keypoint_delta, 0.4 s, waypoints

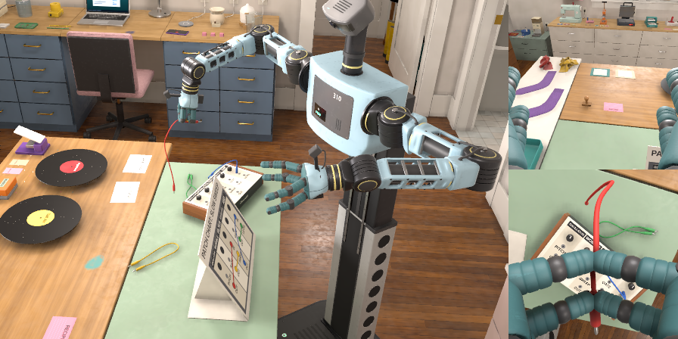R -233 1015 1872, -17 98 -3, -22 0 98, 0, tips 19 -5 109, 19 6 108, -19 7 109, -19 -6 109. L 52 743 1079, -99 15 -6, -6 0 100, 112, tips 19 66 131, 19 -66 131, -19 -66 131, -19 66 131. Base. Camera 1374, 1 54 84, 100 -2 0

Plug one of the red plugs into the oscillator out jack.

R516519496488495480482496478t500509492i500486488m500486488r500514488 L500500500500500500500500500 B500500500
